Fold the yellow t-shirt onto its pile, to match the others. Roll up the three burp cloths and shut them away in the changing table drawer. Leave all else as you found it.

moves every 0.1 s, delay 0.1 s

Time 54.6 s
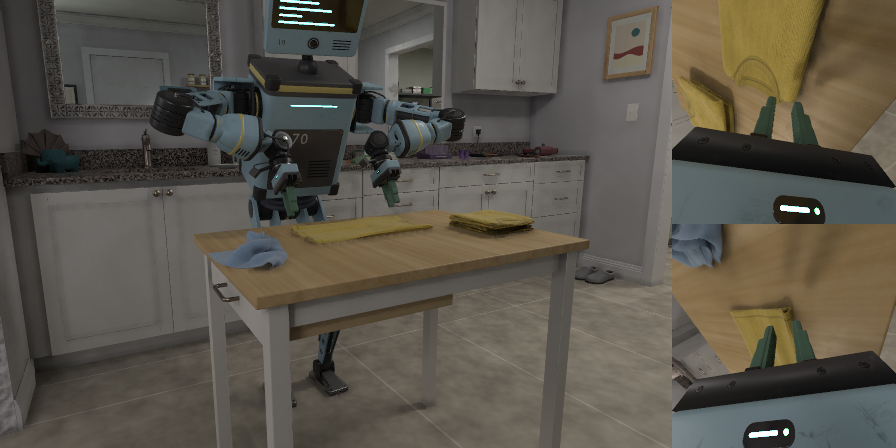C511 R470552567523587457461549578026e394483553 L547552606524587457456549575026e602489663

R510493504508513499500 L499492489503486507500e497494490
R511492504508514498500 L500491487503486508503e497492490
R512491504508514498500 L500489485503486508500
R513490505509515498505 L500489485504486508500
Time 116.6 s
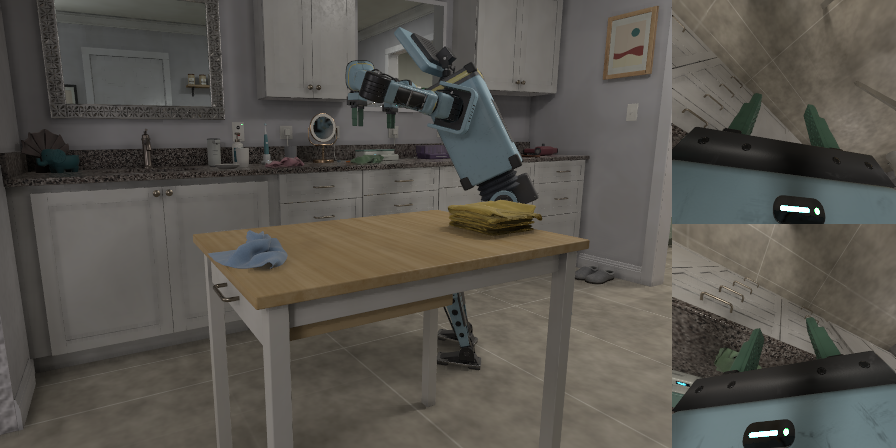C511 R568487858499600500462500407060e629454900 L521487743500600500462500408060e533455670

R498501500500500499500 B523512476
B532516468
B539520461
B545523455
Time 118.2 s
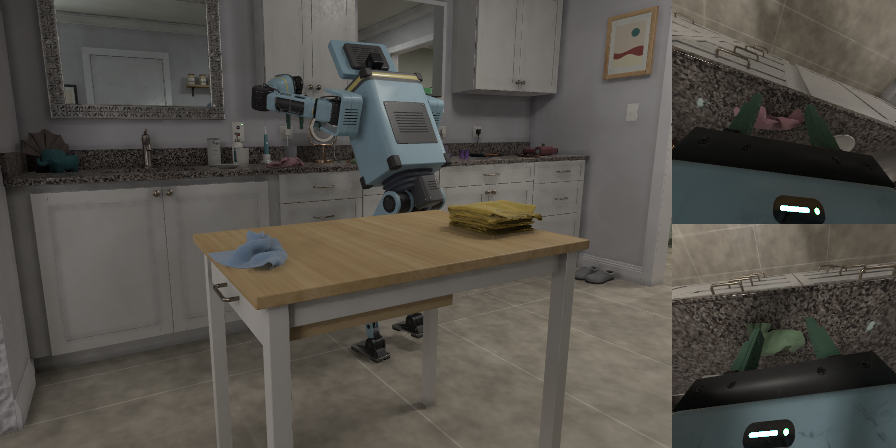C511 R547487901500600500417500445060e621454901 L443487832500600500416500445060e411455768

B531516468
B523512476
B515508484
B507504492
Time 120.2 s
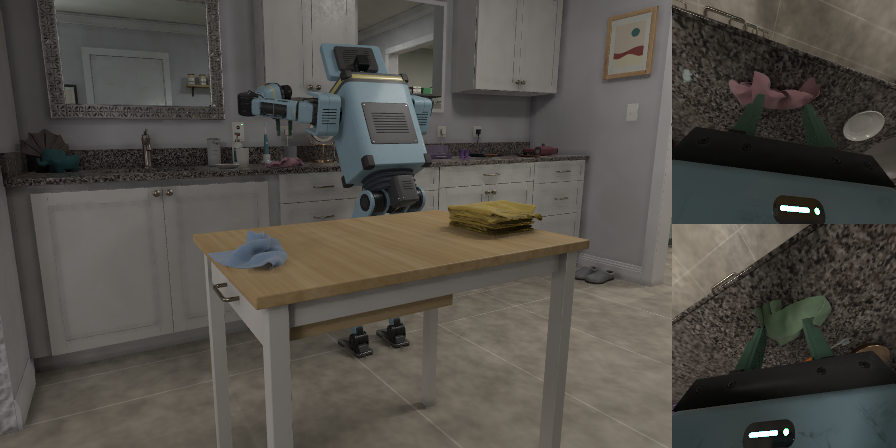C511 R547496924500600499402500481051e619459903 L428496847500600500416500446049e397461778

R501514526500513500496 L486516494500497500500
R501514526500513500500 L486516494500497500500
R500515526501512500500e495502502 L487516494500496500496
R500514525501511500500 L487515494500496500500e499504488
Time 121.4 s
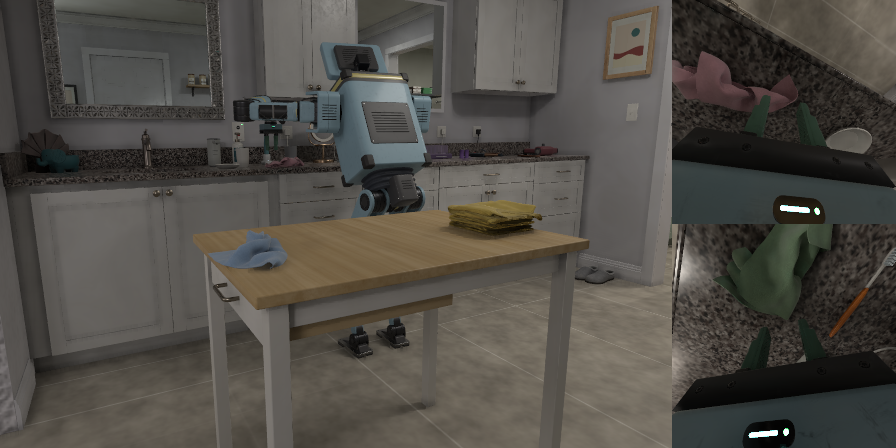C511 R547512952500600500405500530040e609463906 L412514840500600500424500435038e396468765

R500501502500501500503 L500501499
hold
R500500499500500500495 L500500500
hold
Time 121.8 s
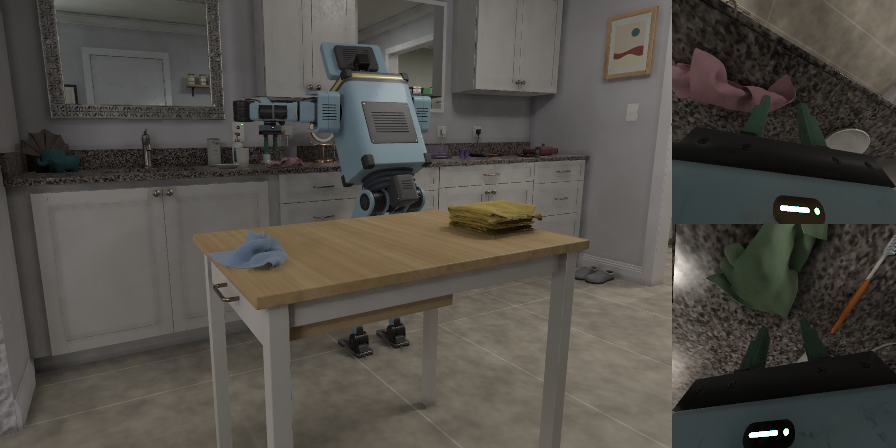C511 R547512953500600500405500531043e609463906 L412515840499600500425500434038e396468765

hold
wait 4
R501499500
hold
hold
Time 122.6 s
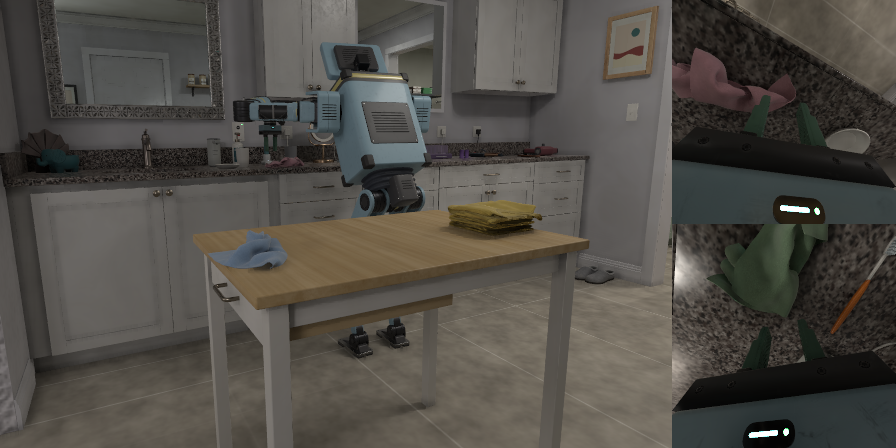C511 R548512953500600500405500532038e609463906 L412515840499600500425500434038e396468765

hold
R500504500500495500500 L500503500500500499503
R500507500500489500504 L500506500
R500510500500486500500 L500509500500500500495
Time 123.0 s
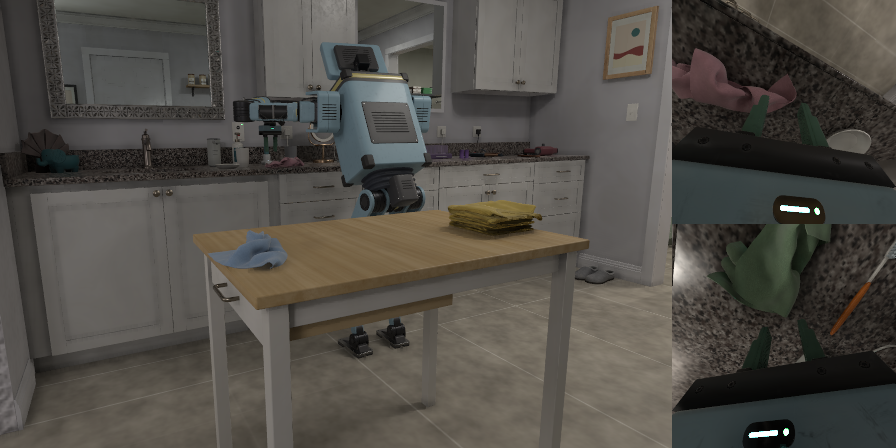C511 R548513953500600500403500524042e609464906 L412516840500600500425500434041e396469765

R500510500500485500500 L500510500500500501494
R500512500500484500500 L501511500
R500512499500484500500 L501511501
R500513499500484500500 L500512500
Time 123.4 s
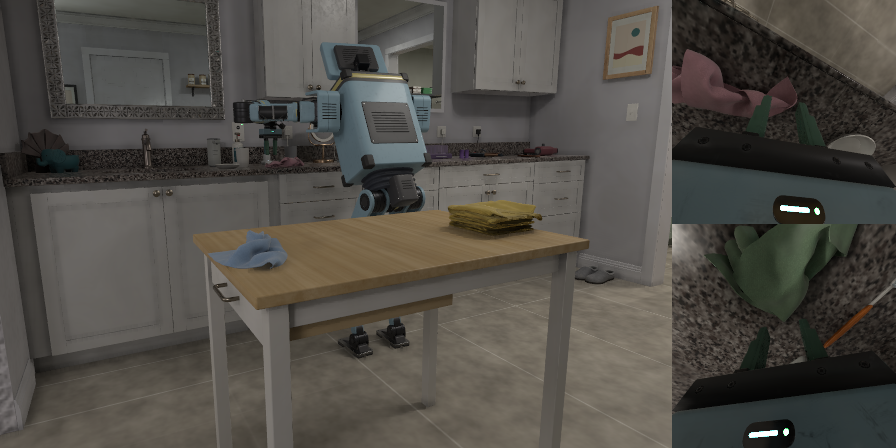C511 R548518952500600500400500500042e610467907 L412520840500600500425500434035e396470765

R500513499500485500500 L499512500
R500513499500486500500 L500512500
R500513499500488500500 L500512500500500500497
R500511499500492500500 L500511500
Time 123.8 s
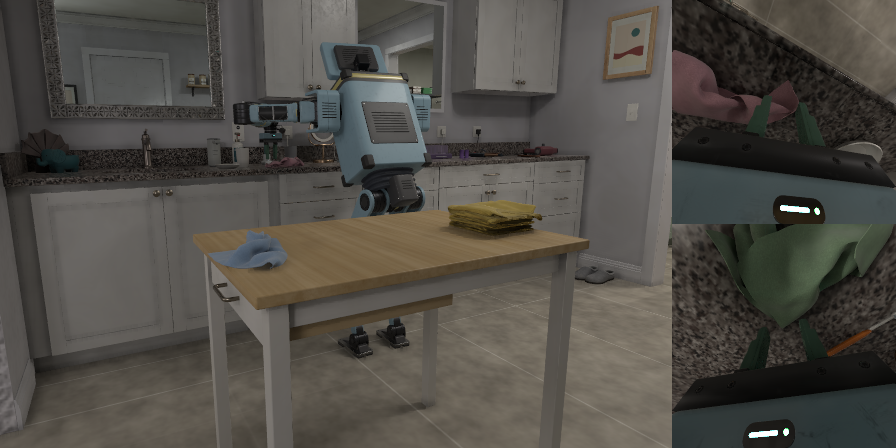C511 R548524952500600500402500479042e610469907 L412526840499600500425500434035e396472765

R500511500500495500500 L500510501500500500507
R500510500 L500508501
R499509500 L500508500
R500509500 L500508500
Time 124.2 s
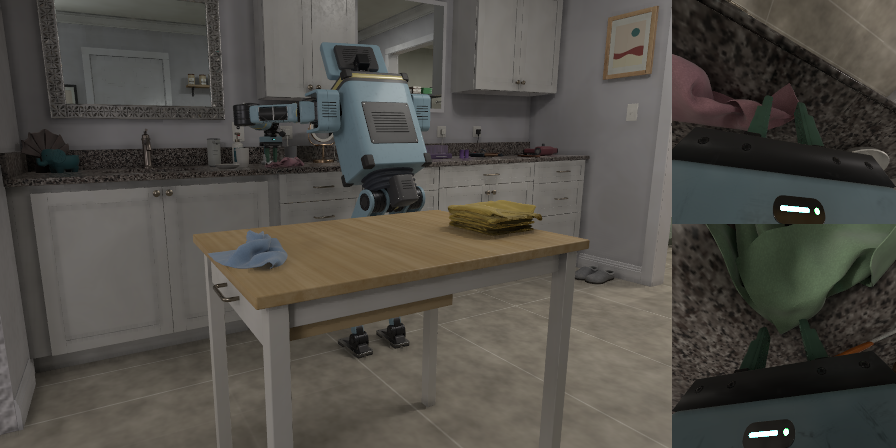C511 R548528952500600500403500475042e610471907 L412530840500600500425500434032e396473765

R500510500 L500508500
R500509500 L500507500
R500508500 L500507500
R500507500 L500506500
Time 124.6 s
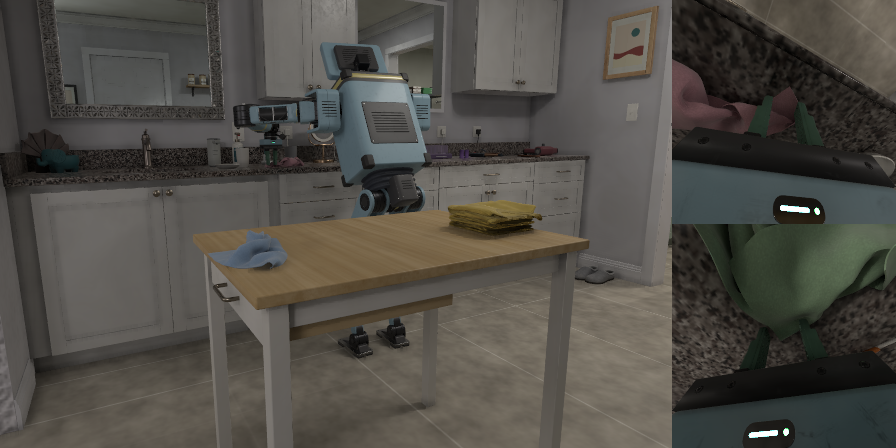C511 R548532952500600500403500475042e610473907 L412533840499600500425500434032e396474765

R500507500 L500505500
R500507500 L500504500
R500505500 L500504500
hold
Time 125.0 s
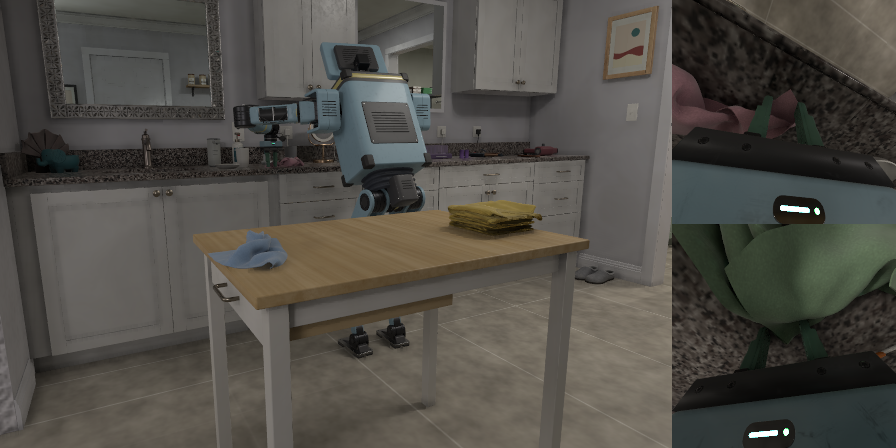C511 R548535952500600500403500475042e610475906 L412535840500600500425500434032e396475765

hold
hold
R500501500500500500491 L500500500500500500493
hold
hold
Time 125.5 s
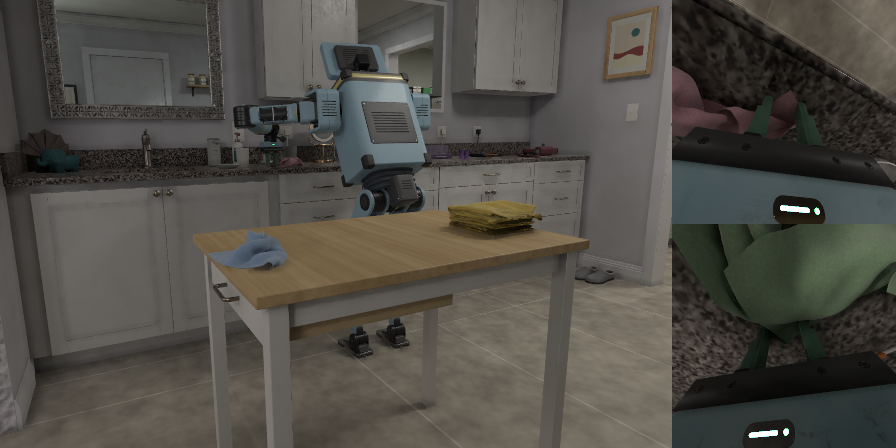C511 R548535952500600500403500475033e610475906 L412535840500600500425500434025e396475765

hold
R501501500500500500492 L500500500500500500494
hold
hold
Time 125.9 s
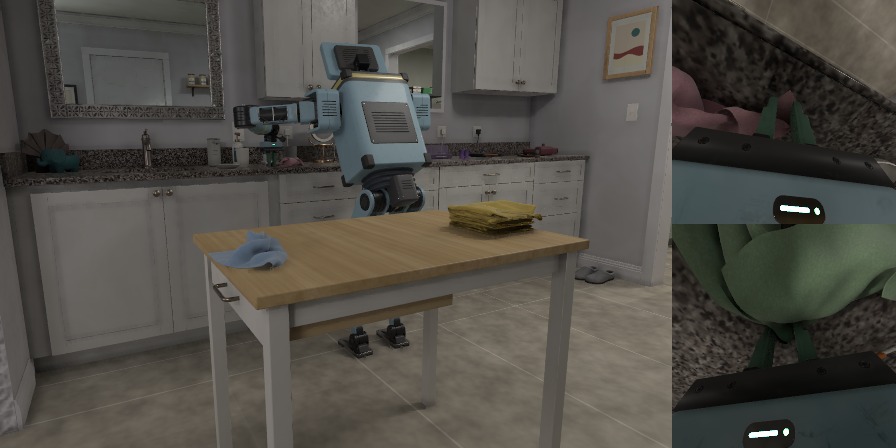C511 R548535952500600500403500475026e610475906 L412535840500600500425500434019e396475765

hold
R500501500500500500490 L500500500500500500494
hold
hold
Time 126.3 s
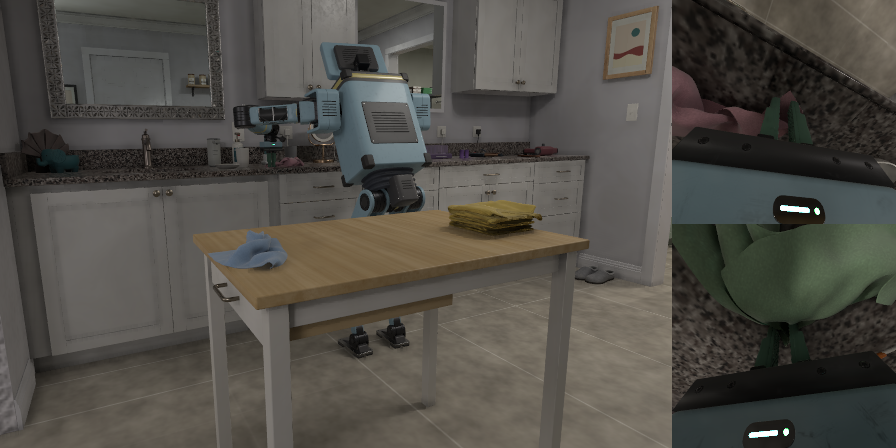C511 R548535952500600500403500475016e610475906 L412535840500600500425500434013e396475765

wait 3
R500501500500500500504
hold
hold
R500501500500500499497
